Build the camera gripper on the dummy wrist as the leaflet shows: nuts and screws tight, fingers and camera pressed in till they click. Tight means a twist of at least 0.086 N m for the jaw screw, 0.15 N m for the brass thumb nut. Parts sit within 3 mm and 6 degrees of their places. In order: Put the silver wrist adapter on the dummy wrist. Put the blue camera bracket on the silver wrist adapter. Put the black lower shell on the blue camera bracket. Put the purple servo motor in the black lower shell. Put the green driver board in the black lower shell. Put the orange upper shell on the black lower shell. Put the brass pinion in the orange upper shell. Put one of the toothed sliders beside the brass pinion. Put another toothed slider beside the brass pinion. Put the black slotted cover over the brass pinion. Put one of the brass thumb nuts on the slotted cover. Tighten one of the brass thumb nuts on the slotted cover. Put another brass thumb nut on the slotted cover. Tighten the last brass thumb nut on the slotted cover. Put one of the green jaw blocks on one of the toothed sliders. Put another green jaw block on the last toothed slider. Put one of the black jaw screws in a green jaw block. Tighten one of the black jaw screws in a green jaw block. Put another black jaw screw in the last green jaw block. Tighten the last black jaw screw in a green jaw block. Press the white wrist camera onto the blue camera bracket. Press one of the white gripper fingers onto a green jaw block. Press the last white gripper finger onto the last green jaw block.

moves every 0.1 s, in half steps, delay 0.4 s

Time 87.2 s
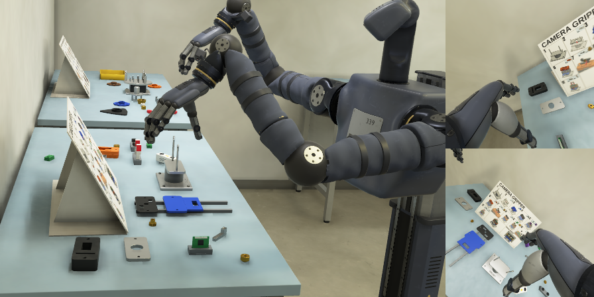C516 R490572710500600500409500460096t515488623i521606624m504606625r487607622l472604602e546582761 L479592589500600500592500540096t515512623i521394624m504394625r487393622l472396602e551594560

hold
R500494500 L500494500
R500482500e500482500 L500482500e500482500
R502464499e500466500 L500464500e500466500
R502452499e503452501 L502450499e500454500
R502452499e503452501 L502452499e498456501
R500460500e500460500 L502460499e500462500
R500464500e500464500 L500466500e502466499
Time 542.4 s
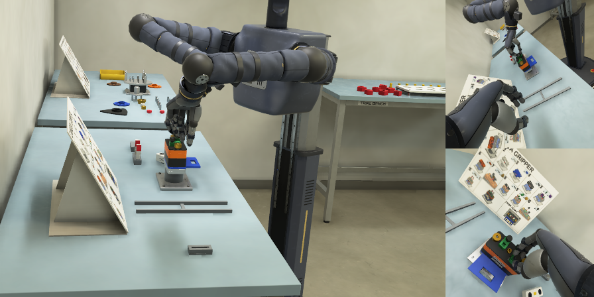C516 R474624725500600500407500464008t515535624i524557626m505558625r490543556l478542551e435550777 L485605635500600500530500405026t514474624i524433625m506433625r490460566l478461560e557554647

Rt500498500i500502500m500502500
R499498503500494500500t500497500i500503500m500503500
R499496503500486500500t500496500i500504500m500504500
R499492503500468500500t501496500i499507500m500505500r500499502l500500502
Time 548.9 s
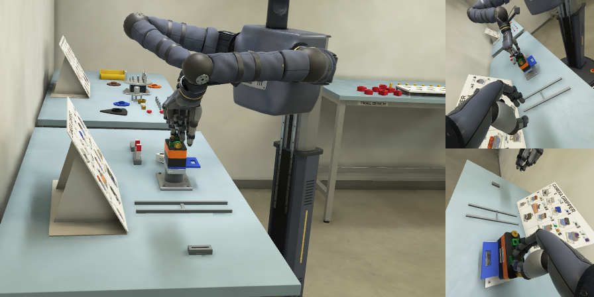C516 R474624725501600500453500412008t516535624i524557626m506559626r490543555l478542551e427551802 L485605635500600500530500405026t514474624i524433625m506433625r490460566l478461560e557554647

R499500503501532502500t500511497i499495498m499493497
R499500503500518500500t500509497m499494497
R498500501500508500500
Ri499496499
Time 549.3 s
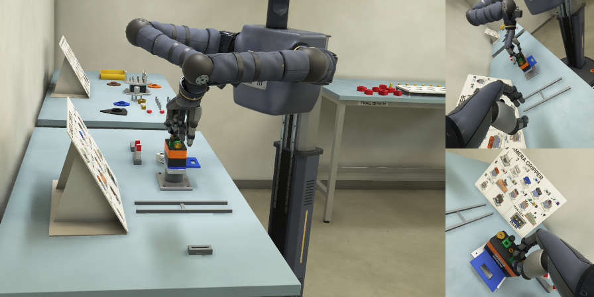C516 R474624725500600500412500453008t515534624i524556625m507559626r490543555l478542551e432554783 L485605635500600500530500405026t514474624i524433625m506433625r490460566l478461560e557554647

Rm500494498
hold
Rt500505499i499498499m500497499
Rt500501500i500500499m500500499
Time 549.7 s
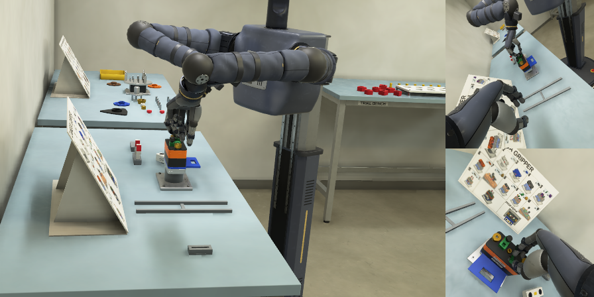C516 R474624725500600500407500464008t515534624i524555625m506559625r490543555l478542551e434556779 L485605635500600500530500405026t514474624i524433625m506433625r490460566l478461560e557554647

Rt500499500i500501500m500501500
Rt500498500i500503500m500503500
R501498502500496500500t500496500i500504500m500504500
R499496503500492500500t500496500i500504500m500504500
R499494503500480500500i500506500r500499501l500499501
R499492503500460500500t500499500r500499502
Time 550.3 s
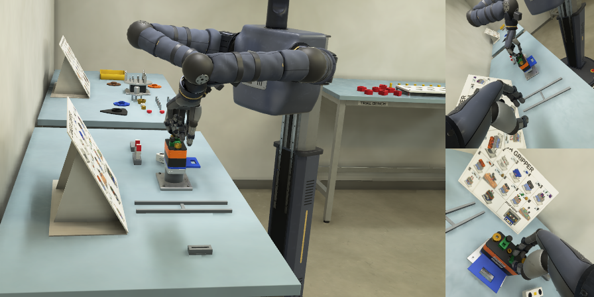C516 R474624725500600500407500464011t515533624i524557625m506560626r490543555l478542551e434556778 L485605635500600500530500405026t514474624i524433625m506433625r490460566l478461560e557554647

R499490503500434500500r500499505l501498505e478476566
R499490503500408500500r500499504l501499504e474474596
R499494503500394500500r500499506l500500504e474480613
R499496503499392498500r500499505l500499504
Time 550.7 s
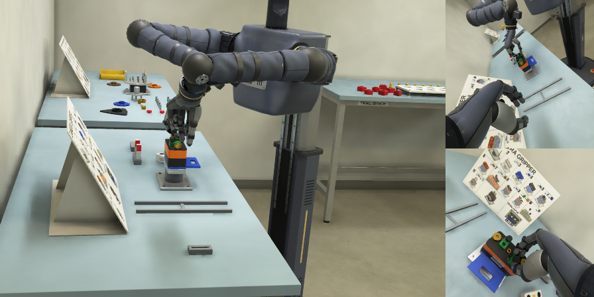C516 R474623725500600500410500457019t515528624i524561625m506564626r490543556l478542551e433555780 L485605635500600500530500405026t514474624i524433625m506433625r490460566l478461560e557554647

R499498503499398498500r500499505l501499504
R500500500499406498500r500500502e500472561
R501498497499416498500r500500501e511446526
R499496498499432498500r500500501
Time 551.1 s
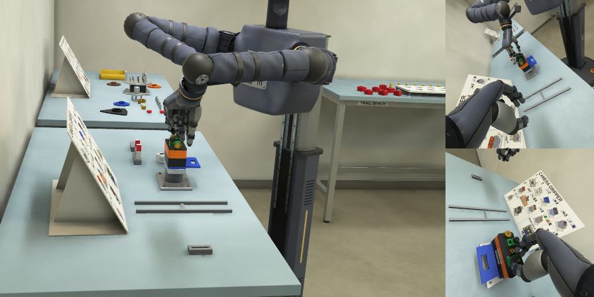C516 R474622725499600501451500413021t515528624i524564625m506565626r490541561l478540555e427550798 L485605635500600500530500405026t514474624i524433625m506433625r490460566l478461560e557554647

R498498496499444498500
R497500499499446498500e496514500
R497500499499444498500
R498500501499434498500e483582501
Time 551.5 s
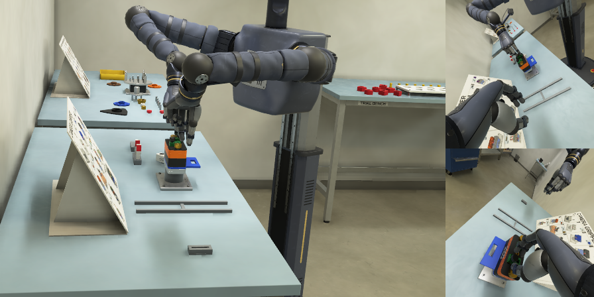C516 R474622726499600501519501402021t515528624i524564625m506565626r490541565l479539559e427544811 L485605635500600500530500405026t514474624i524433625m506433625r490460566l478461560e557554647

R500500500500422500500
R500500500500406500500
R501500497500394500500
R501500497500386500500e512536410
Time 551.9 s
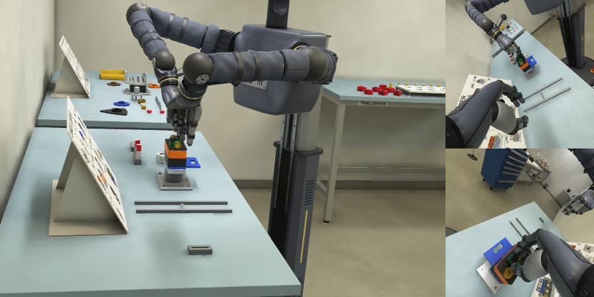C516 R473621725500600501556501417021t515528624i524564625m506565626r490540566l479539559e427545811 L485604635500600500530500405026t514474624i524433625m506433625r490460566l478461560e557553647

R501500497500384500500e521516397
R502500499500386500500
R502502499501388502500e533496405
R500502500501394502500e538482410
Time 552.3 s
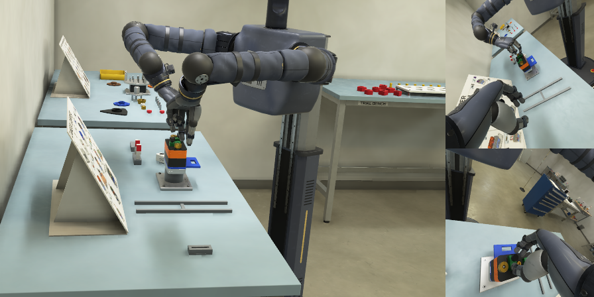C516 R473621725500600500595500470021t515528624i524564625m506565626r490540566l479539559e425560803 L485604635500600500530500405026t514474624i524433625m506433625r490460566l478461560e557554647

R499504498501406502500
R500508500502424504500e529490446
R500512500502442504500e524492459
R500508500499462503500
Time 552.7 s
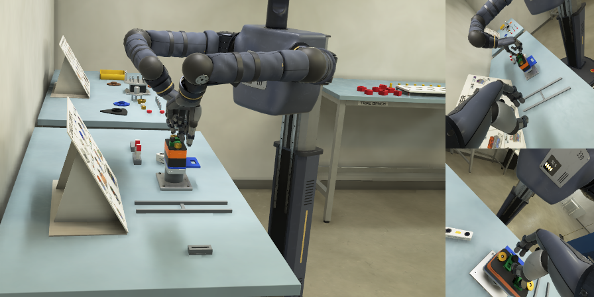C516 R473622725501600499586500550021t515528624i524564625m506565626r490540566l479539559e431563783 L485605635500600500530500405026t514474624i524433625m506433625r490460566l478461560e557554647

R498506501499476503500
R498504501
hold
R500500500500500500500
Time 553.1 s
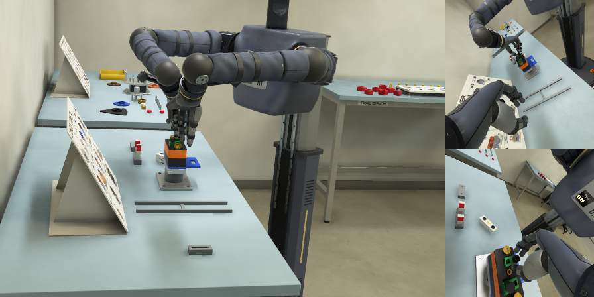C516 R474623725501600500545499589021t515528624i524564625m506565626r490540566l479539559e437561771 L485605635500600500530500405026t514474624i524433625m506433625r490460566l478461560e557554647

hold
Rt500504500i500496500m501495499
Rt500505500i500495500m501494499
R500502500t500505500
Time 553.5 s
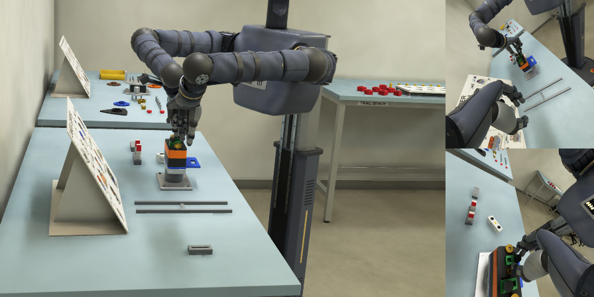C516 R473624725500600500535500594021t515528624i524564625m506565626r490540566l479539559e438561770 L485605635500600500530500405026t514474624i524433625m506433625r490460566l478461560e557554647

Rt500504500i500495500m499500500
R500500500500502500500t500504500i500495500m500501500
R500500500t500501500i500499500m500499500
R500500500500506500500t501505498i499498499m500496499r500500499
R500500500500526500500t501509497i498496498m500494498r500500497l500500498
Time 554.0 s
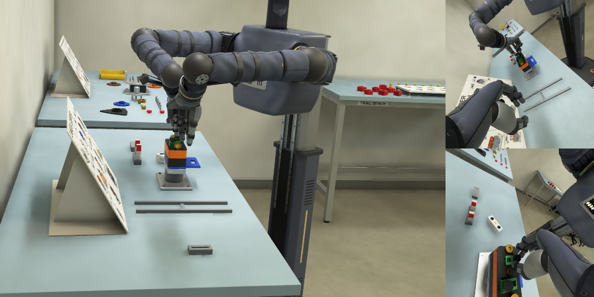C516 R473624725500600500535500594012t515533624i524560625m507560625r490540566l479539559e438561770 L485604635500600500530500405026t514474624i524433625m506433625r490460566l478461560e557554647

R500500500500550500500t501510497
R498500501500578500500t501510497i499495498r500500497l501500497e473504549
R499500503500602500500r500500497l501501497
R497500503500614500500t502510497m499494498r500500497e461500591
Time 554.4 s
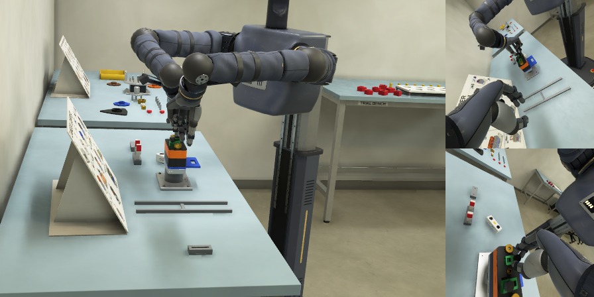C516 R474624725500600500539500592011t515534624i524559626m506560625r490540566l479539559e438561770 L485605635500600500530500405026t514474624i524433625m506433625r490460566l478461560e557554647

R499500503497616499500t502512496i499495498r500500497l500500498
R499500503498614501500t503513496i499494498m499493497r500500497l500500498e469488605
R498500501500614500500m500492497l500500498
R498500501499610498500r500501497l500501498e487466586
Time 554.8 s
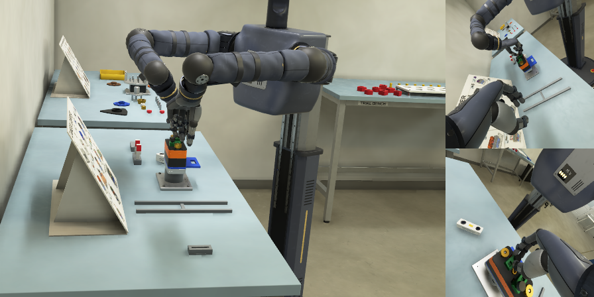C516 R474624725499600501585500552009t514535624i524558625m507560625r490540562l479540556e433562779 L485605635500600500530500405026t514474624i524433625m506433625r490460566l478461560e557554647

R499500503497606499500i498493498l500501498
R498500501498594501500
R500500500498582501500e513418520
R500500500498568501500r499501499l500501499
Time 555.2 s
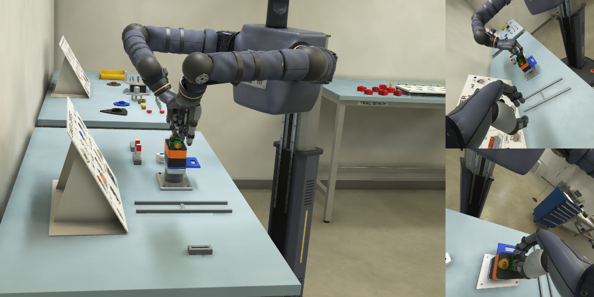C516 R473624725500600501596501471009t515535624i524558625m506560625r490540559l479540553e426560799 L485604635500600500530500405026t514474624i524433625m506433625r490460566l478461560e557553647

R501500502500558500500e513448499
R501500502500554500500t501512496m499493497e501498506
R498500501500558500500i499494498r500502499
R498500501500570500500e492530497
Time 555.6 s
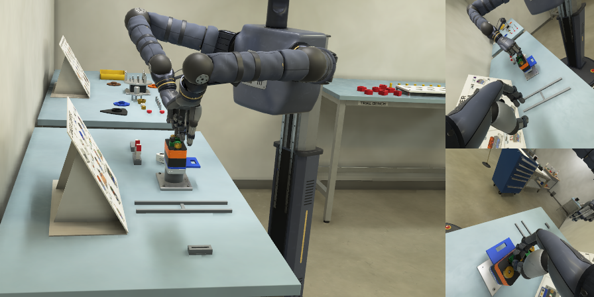C516 R473624725500600500557500418009t516535624i524558625m507560626r490541557l479541552e426548810 L485605635500600500530500405026t514474624i524433625m506433625r490460566l478461560e557554647

R500500500501580502500
R499500498499592503500t501510497
R499500498498604501500t501512497i498493498e507530419
R499500498498608501500t501512496
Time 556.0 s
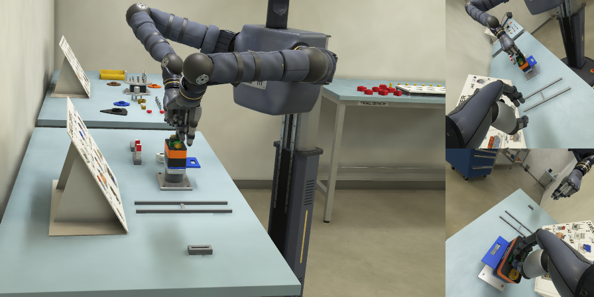C516 R474624725500600501519501402009t515535624i524558625m506560626r490543556l478542551e427543810 L485605635500600500530500405026t514474624i524433625m506433625r490460566l478461560e557554647

R499500498500602500500t501513496e527514391
R499500498501586502500
R499500498501568502500
R500500500503548501500
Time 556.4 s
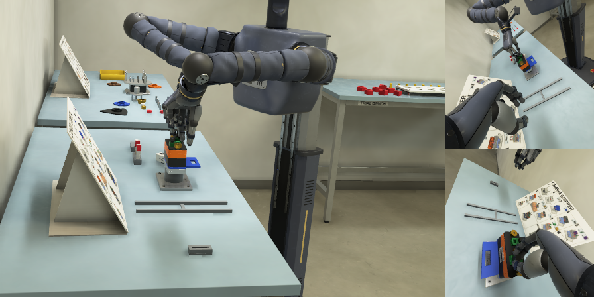C516 R474624725500600500451500413009t515535624i524558625m506559625r490543556l478542551e427551801 L485604635500600500530500405026t514474624i524433625m506433625r490460566l478461560e557554647

R498500501502530499500
R498500501502518499500
hold
hold
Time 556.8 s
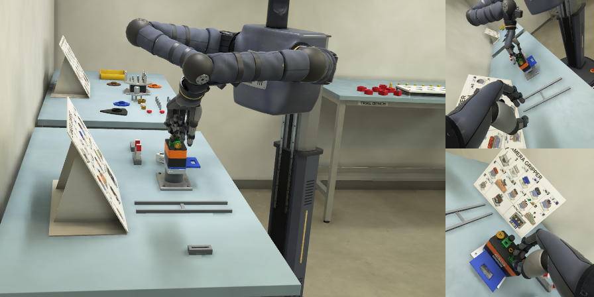C516 R474624725500600499411500454008t514535624i524558626m506559625r490543556l478542551e432555782 L485605635500600500530500405026t514474624i524433625m506433625r490460566l478461560e557553647

Rt502510497i499495498m500495498
Rt500503499i500498499m500498499
Rt500499500i500501500m500501500
R500500500500498500500t500498500i500502500m500502500
